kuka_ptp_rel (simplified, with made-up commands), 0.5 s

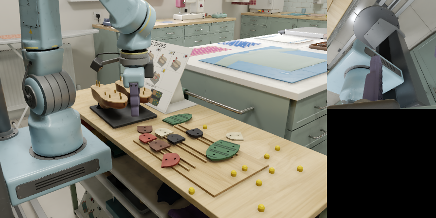R joints 77 -2 14 135 -14 54 -44, 188 -257 1011, -1 0 -100, -56 -83 1, 63. Torso joints 480. Base. Camera -160 -842 1258, 55 75 -37, 80 -59 -1

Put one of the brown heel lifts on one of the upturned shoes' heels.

PTP_REL {A1 -12.09, A2 6.89, A3 8.46, A4 5.46, A5 -0.16, A6 -13.63, A7 51.65}
